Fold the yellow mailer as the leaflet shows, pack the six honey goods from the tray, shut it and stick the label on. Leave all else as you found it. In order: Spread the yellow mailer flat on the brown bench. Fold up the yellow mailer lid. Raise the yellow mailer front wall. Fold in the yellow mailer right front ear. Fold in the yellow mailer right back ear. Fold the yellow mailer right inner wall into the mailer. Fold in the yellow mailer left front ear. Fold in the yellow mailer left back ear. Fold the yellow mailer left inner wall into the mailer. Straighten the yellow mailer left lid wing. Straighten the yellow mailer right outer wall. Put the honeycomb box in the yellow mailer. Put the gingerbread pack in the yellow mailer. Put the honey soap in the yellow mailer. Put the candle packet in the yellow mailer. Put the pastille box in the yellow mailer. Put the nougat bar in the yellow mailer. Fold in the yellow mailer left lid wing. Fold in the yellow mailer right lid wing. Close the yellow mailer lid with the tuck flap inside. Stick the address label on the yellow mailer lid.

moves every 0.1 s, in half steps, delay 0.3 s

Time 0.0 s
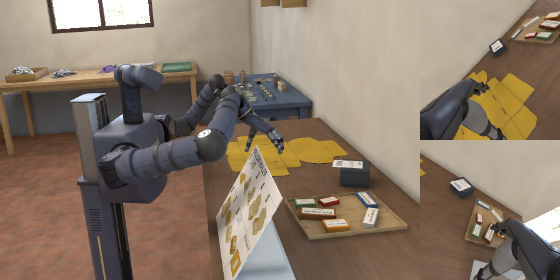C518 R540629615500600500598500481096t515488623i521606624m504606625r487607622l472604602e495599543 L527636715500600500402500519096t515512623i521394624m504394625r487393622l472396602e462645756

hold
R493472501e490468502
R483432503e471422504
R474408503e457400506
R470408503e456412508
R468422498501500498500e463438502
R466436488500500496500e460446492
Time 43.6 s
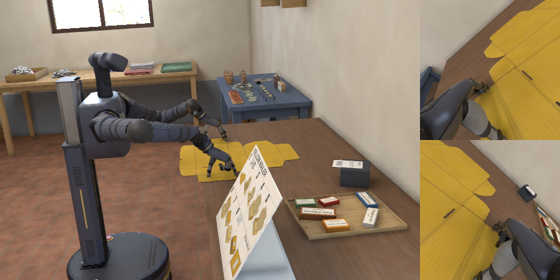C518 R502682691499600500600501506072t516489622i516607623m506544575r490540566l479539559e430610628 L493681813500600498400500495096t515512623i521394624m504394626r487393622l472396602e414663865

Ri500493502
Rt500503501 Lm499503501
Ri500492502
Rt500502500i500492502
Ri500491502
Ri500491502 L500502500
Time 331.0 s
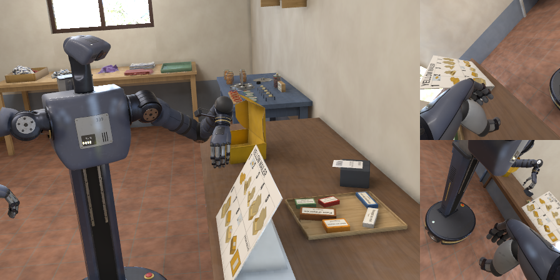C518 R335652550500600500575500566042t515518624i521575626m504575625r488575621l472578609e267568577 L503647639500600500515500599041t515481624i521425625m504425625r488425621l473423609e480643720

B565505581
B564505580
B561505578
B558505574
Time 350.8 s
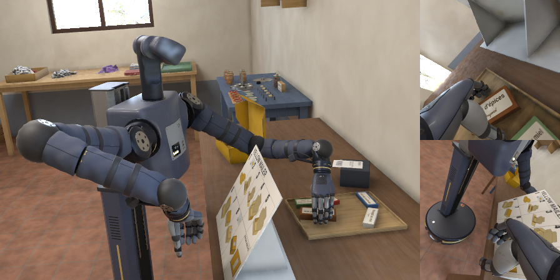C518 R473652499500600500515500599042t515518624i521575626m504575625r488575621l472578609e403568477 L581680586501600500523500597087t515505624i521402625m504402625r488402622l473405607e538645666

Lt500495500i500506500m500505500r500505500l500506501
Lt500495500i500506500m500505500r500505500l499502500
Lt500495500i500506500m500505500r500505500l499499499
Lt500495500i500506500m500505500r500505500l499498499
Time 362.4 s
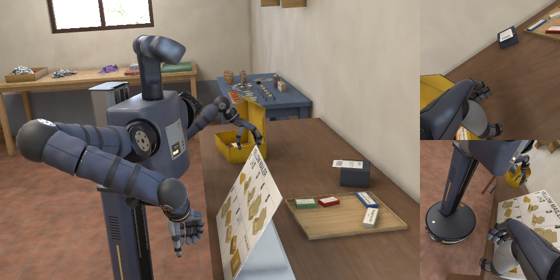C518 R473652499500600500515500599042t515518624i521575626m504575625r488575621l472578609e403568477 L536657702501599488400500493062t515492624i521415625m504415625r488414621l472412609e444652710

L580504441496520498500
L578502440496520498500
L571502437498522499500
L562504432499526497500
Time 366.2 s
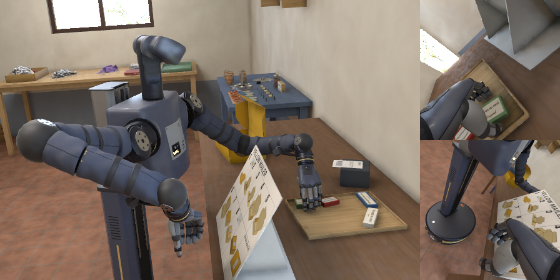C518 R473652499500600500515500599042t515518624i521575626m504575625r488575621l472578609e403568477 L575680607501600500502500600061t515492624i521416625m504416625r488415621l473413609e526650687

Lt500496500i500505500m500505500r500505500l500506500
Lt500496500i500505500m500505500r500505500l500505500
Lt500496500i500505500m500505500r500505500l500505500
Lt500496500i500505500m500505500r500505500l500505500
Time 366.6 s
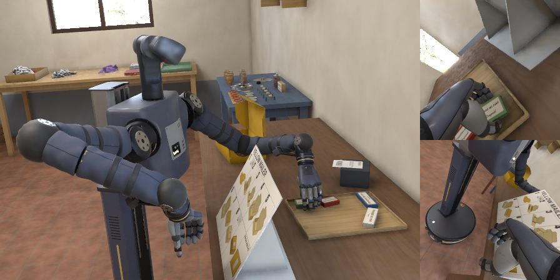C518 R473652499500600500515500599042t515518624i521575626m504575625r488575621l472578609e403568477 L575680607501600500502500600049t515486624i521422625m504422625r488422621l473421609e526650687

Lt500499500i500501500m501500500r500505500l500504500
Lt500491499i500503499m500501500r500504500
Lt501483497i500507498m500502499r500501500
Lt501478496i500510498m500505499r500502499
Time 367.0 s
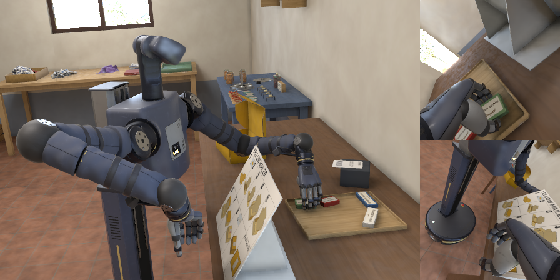C518 R473652499500600500515500599042t515518624i521575626m504575625r488575621l472578609e403568477 L575680607501600500502500600042t515484625i521427626m504427625r488427622l472428609e526650687

Lr500503499
Lt500479496i500512498m500506499l500502500
Lr500503500
hold
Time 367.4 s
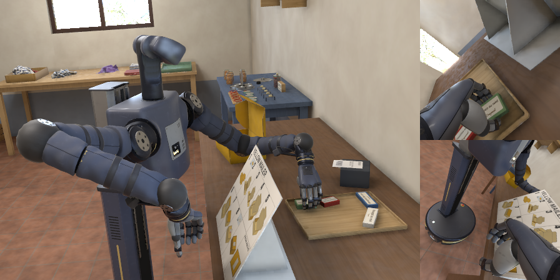C518 R473652499500600500515500599042t515518624i521575626m504575625r488575621l472578609e403568477 L575680607501600500502500600040t516482624i521427625m504427625r487427622l472429609e526650687

hold
L500490500
L500478500
L500464500500498500500
L500456500501494503500
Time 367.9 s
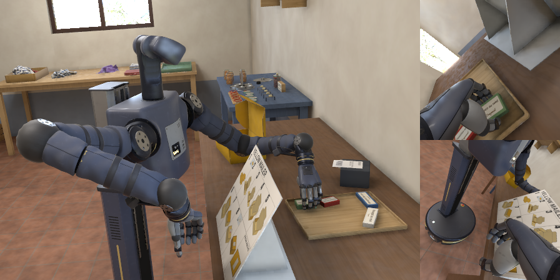C518 R473652499500600500515500599042t515518624i521575626m504575625r488575621l472578609e403568477 L575679607501600500502500600040t516482624i521427625m504427626r487428622l472431609e527649687

L500460504499484502500
L502470510499474502500
L502478519498468504500
L501480525498466504500t499479495r501504499
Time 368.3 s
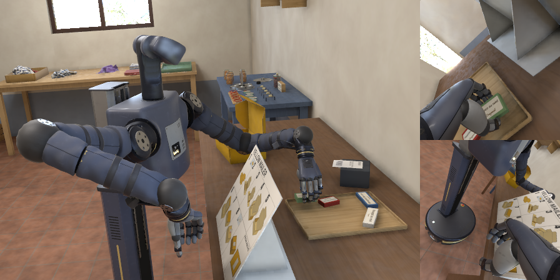C518 R473652499500600500515500599042t515518624i521575626m504575625r488575621l472578609e403568477 L575671607500600500496500600040t516482624i521427625m504427626r487428622l472431609e528647688

L502484532498464504500
L504486538498464504500
L505490545498466504500
L504490546498466504500
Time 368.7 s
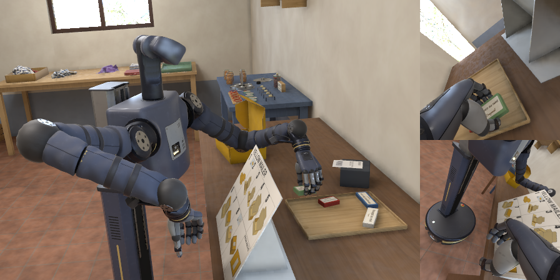C518 R473652499500600500515500599042t515518624i521575626m504575625r488575621l472578609e403568477 L575667612498600498471501596040t515482624i521427625m504427626r488428622l472431609e525646694

L502492550498466504500
L503492553499466502500e470494534
L503492553501466503500e470492534
L502490555500466504500
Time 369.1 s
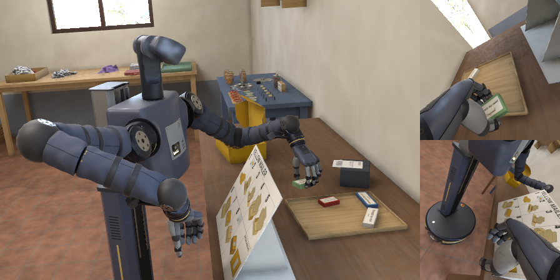C518 R473652499500600500515500599042t515518624i521575626m504575625r488575621l472578609e403568477 L576665622496600496447501585040t515482624i521427625m504427626r488428622l472431609e519645702

L501490554498466504500
L501490554496466503500
L496490558496466503500
L491488565496466503500
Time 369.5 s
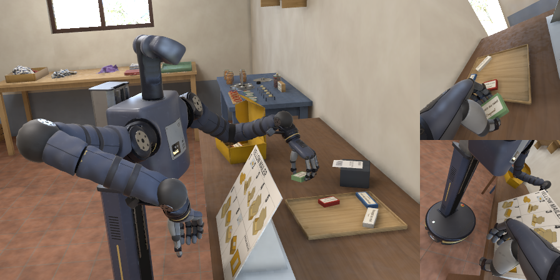C518 R473652499500600500515500599042t515518624i521575626m504575625r488575621l472578609e403568477 L577663633495600494427500569040t515482624i521427625m504427626r488428622l472431609e513642710

L486488571497466501500
L482488574497466501500e441478540
L478490578496466503500e434490530
L474492581496468503500e430506521
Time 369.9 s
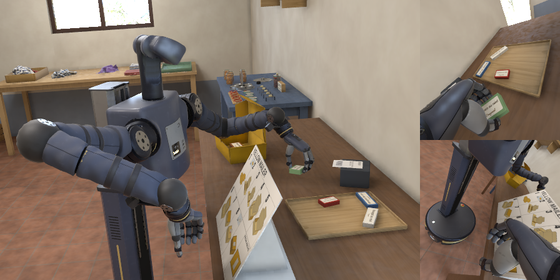C518 R473652499500600500515500599042t515518624i521575626m504575625r488575621l472578609e403568477 L575660649496599489411502545040t515482624i521427625m504427626r488428622l472431609e503636720

L470492581496468503500
L466494579496466503500
L461494577498468504500
L455496574499470502500
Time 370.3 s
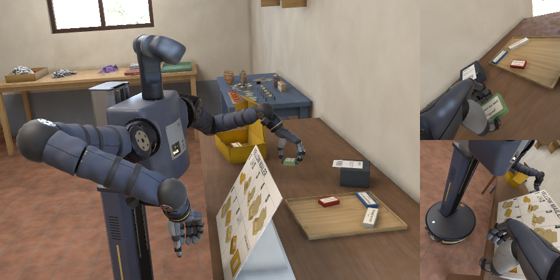C518 R473652499500600500515500599042t515518624i521575626m504575625r488575621l472578609e403568477 L569658666498599484402501521040t515482624i521427625m504427626r488428622l472431609e487638724

L445498571501478503500
L433498570504486502500
L425498564504492502500
L420500559502494501500
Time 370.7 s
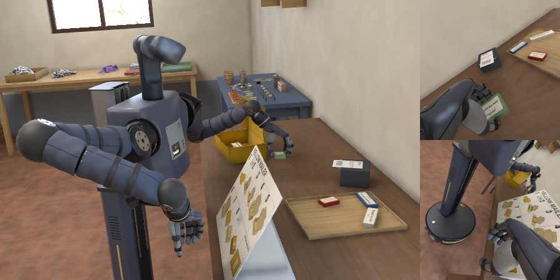C518 R473652499500600500515500599042t515518624i521575626m504575625r488575621l472578609e403568477 L560657680500599483400501503040t515482624i521427625m504427626r488428622l472431609e471645722

L423500563502494501500
L426500566504492502500
L436500573505492503500
L447500581507490503500
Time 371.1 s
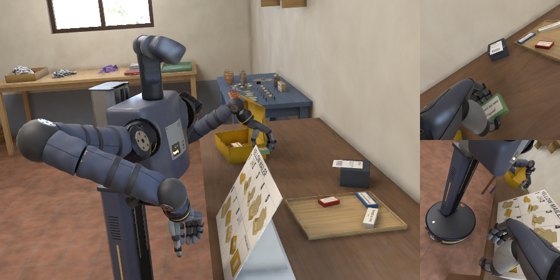C518 R473652499500600500515500599042t515518624i521575626m504575625r488575621l472578609e403568477 L544657694502599485400501496040t515482624i521427625m504427626r488428622l472431609e451649715

L458500586507490503500
L465500590508490502500t500480496i499511498m501506498
L475498592508488502500
L483498594510488503500
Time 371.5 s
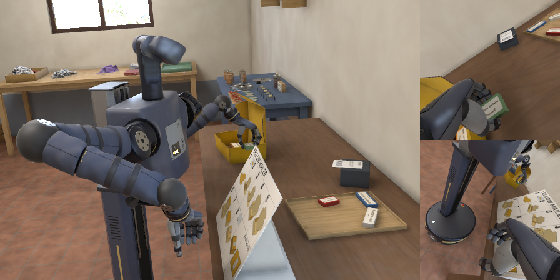C518 R473652499500600500515500599042t515518624i521575626m504575625r488575621l472578609e403568477 L532656711501599490401500489040t515482624i521427625m504427626r488428622l472431609e439649710

L494502595510490503500
L501506594508490502500
L509522582508492502500
L517546566506494501500
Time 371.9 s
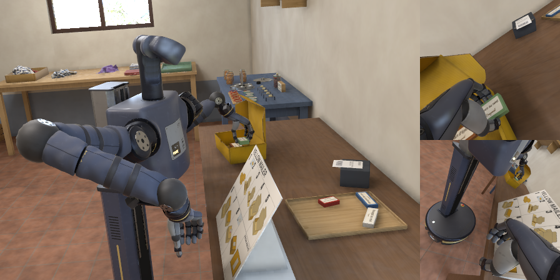C518 R473652499500600500515500599042t515518624i521575626m504575625r488575621l472578609e403568477 L529656734501600496402500480039t515482624i521427625m504427625r488428622l472431609e438647711

L517560542504496500500
L509564518
L504556502
L501544498
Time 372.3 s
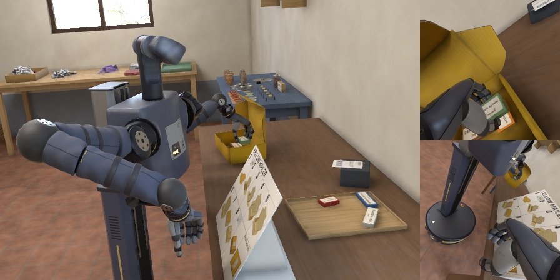C518 R473652499500600500515500599042t515518624i521575626m504575625r488575621l472578609e403568477 L531665747500600499403500476039t515482624i521427625m504427625r488428622l472431609e441647713

L501528498
L500518500
L500508500
hold
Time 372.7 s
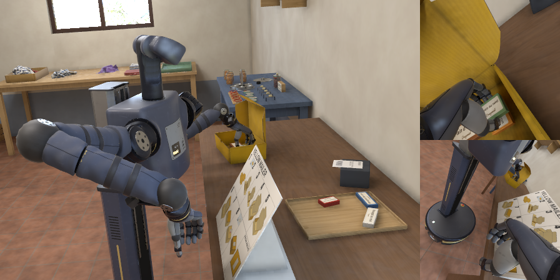C518 R473652499500600500515500599042t515518624i521575626m504575625r488575621l472578609e403568477 L532675747500600500403500476039t515482624i521427625m504427625r488428622l472431609e440650709

hold
Lt500482496i500510498
L500500500t500492499i500505499m500502499r500502500
Lt500501500i500499500m500499500r500499500
Lt500502500i500498500m500498500r500498500l500498500
Lt500502500i500497500m500497500r500497500l500496500
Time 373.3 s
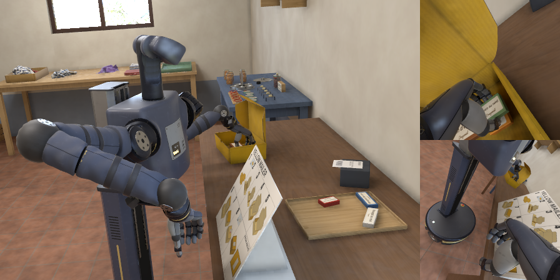C518 R473652499500600500515500599042t515518624i521575626m504575625r488575621l472578609e403568477 L532676747500600500403500476040t515482624i521427625m504427625r488428622l472431609e440651709

Lt500503500i500496500m500496500r500496500l500495500
Lt500505500i500493500m500493500r500492500l500488500
Lt500503500
Ll500492500
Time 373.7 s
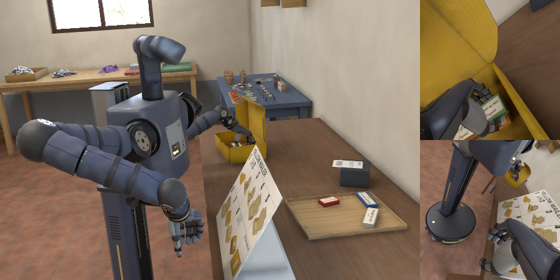C518 R473652499500600500515500599042t515518624i521575626m504575625r488575621l472578609e403568477 L532676747500600500403500476045t515485624i521425626m504425625r488425622l472428609e440651709

Li500499500
hold
hold
Lt500499500
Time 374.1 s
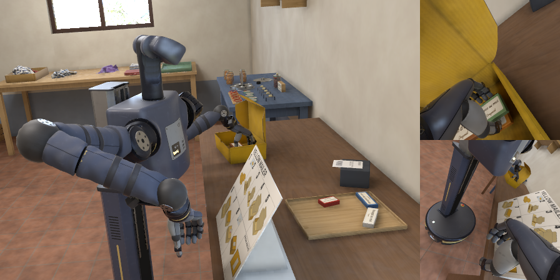C518 R473652499500600500515500599042t515518624i521575626m504575625r488575621l472578609e403568477 L532676747500600500403500476055t515488624i521419626m504418625r488418622l472416609e440651709

L500492500
L500480500
L498462499
L496446498
L491436482498502499500
L483434463497504501500e485478508
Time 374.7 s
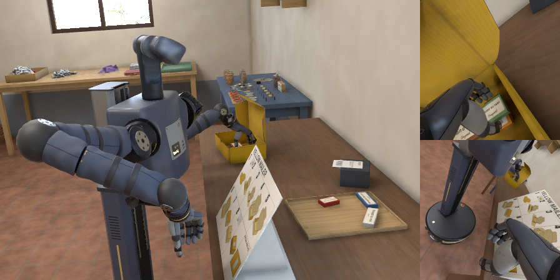C518 R473652499500600500515500599042t515518624i521575626m504575625r488575621l472578609e403568477 L531671747500600500403500476054t515488624i521419626m504418625r488418622l472416609e440649710

L483450438496506500500e480488499
L491474418494508499500
L501492407492510498500
L508498406492510498500
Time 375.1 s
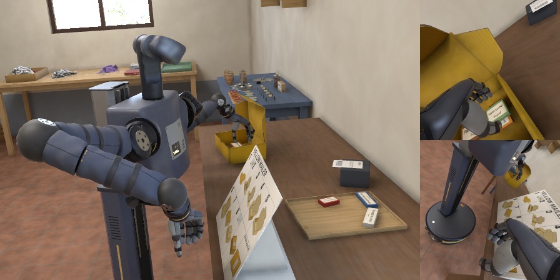C518 R473652499500600499515501599042t515518624i521575626m504575625r488575621l472578609e403568477 L529659739501600499402500478054t515488624i521419626m504418625r488418622l472416609e438646712

L514500407491510500500
L522500408489512499500
L532500411489512499500
L540500413489512499500
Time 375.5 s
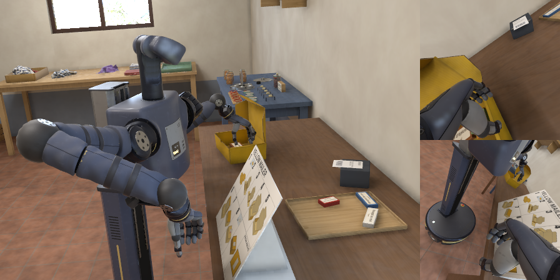C518 R473652499500600500515500599042t515518624i521575626m504575625r488575621l472578609e403568477 L530657719501600493401500485054t515488624i521419626m504418625r488418622l472416609e437648709

L549500417494512499500
L559500424496512498500
L567500430498512499500
L573502437500512500500
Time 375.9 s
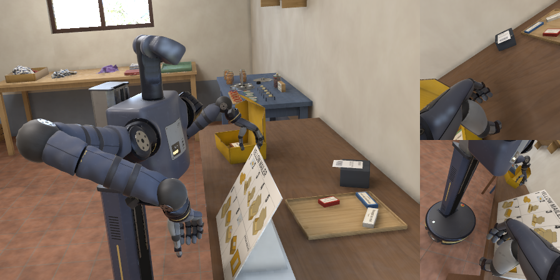C518 R473652499500600500515500599042t515518624i521575626m504575625r488575621l472578609e403568477 L538658700501599487400500494054t515488624i521419626m504418625r488418622l472416609e445650712

L576502439500512500500
L576504439498512499500
L573504436499512497500
L566504432501510498500
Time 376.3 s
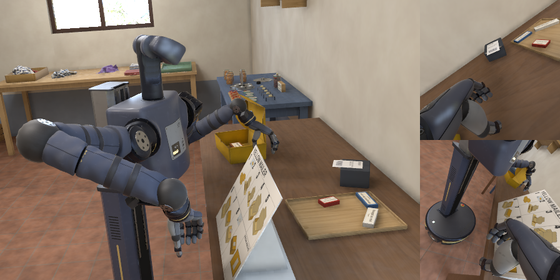C518 R473652499500600500515500599042t515518624i521575626m504575625r488575621l472578609e403568477 L553658685499599487400500504054t515488624i521419626m504418625r488418622l472416609e463647720

L561502425
L553504419501498498500
L547504416503496499500
L543504416503496499500
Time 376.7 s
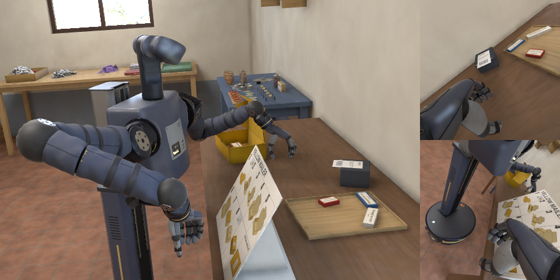C518 R473652499500600499515501599042t515518624i521575626m504575625r488575621l472578609e403568477 L568659670498599487401500511054t515488624i521419626m504418625r488418622l472416609e484639724

L540506417501494498500e586520451
L540506413501494498500e581552426
L542506409503496499500
L542506409504498497500
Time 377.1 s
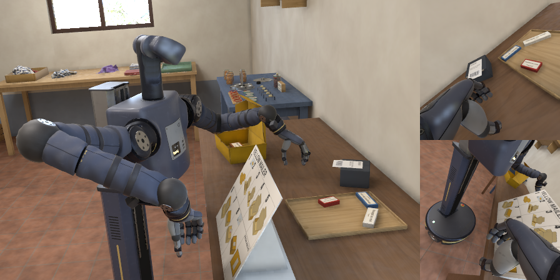C518 R473652499500600499515501599042t515518624i521575626m504575625r488575621l472578609e403568477 L577660653499599490400499507054t515488624i521419626m504418625r488418622l472416609e504636719

L545506413504496497500
L549506417503496499500
L561508425503496499500
L570512434505494498500
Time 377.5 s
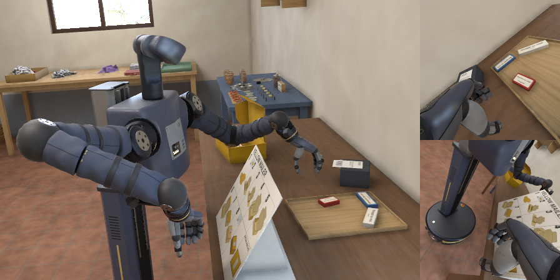C518 R473652499500600499515501599042t515518624i521575626m504575625r488575621l472578609e403568477 L587662634500600492400500504054t515488624i521419626m504418625r488418622l472416609e520646700

L579512447505494498500
L585510457503496499500
L590510466503496499500
L591512469503496499500
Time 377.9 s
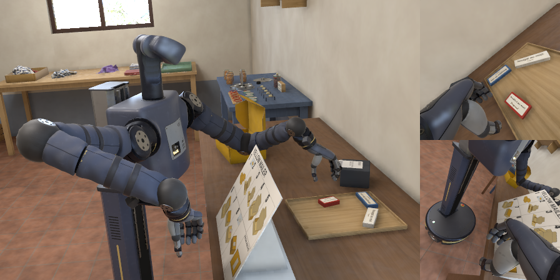C518 R473652499500600499515501599042t515518624i521575626m504575625r488575621l472578609e403568477 L602664619500600496400500500054t515488624i521419626m504418625r488418622l472416609e532647681

L590516470501494498500
L589522472502494496500
L570534479504496497500
L541546489503496499500
